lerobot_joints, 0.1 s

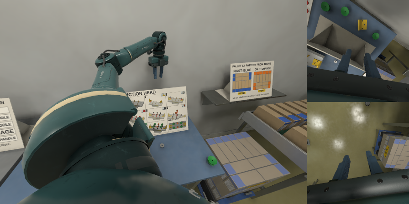R joints 120 72 -94 103 -74 112 -146, 390 -381 1244, 0 0 -100, 0 100 0, 40. L joints 108 79 -93 69 -92 105 79, 410 598 1169, 0 0 -100, 100 -2 0, 32. Torso joints 502. Base. Head 60 38. Camera 72 75 1442, 39 68 -61, 87 -50 0
{"right_j1.pos": 120.4, "right_j2.pos": 72.0, "right_j3.pos": -93.9, "right_j4.pos": 102.9, "right_j5.pos": -74.4, "right_j6.pos": 112.2, "right_j7.pos": -146.2, "right_grip.pos": 37, "left_j1.pos": 107.6, "left_j2.pos": 78.5, "left_j3.pos": -92.7, "left_j4.pos": 68.9, "left_j5.pos": -91.8, "left_j6.pos": 105.0, "left_j7.pos": 79.1, "left_grip.pos": 29, "t1.pos": 501.5, "forward.pos": 0.0, "left.pos": 0.0, "turn_left.pos": 0.0, "pan.pos": 60.0, "tilt.pos": 37.9}

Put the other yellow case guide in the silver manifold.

{"right_j1.pos": 120.4, "right_j2.pos": 72.0, "right_j3.pos": -93.9, "right_j4.pos": 102.9, "right_j5.pos": -74.5, "right_j6.pos": 112.2, "right_j7.pos": -146.2, "right_grip.pos": 37, "left_j1.pos": 105.6, "left_j2.pos": 79.1, "left_j3.pos": -93.1, "left_j4.pos": 66.0, "left_j5.pos": -92.1, "left_j6.pos": 102.4, "left_j7.pos": 84.7, "left_grip.pos": 29, "t1.pos": 501.5, "forward.pos": -0.1, "left.pos": 0.0, "turn_left.pos": 0.0, "pan.pos": 59.9, "tilt.pos": 37.9}
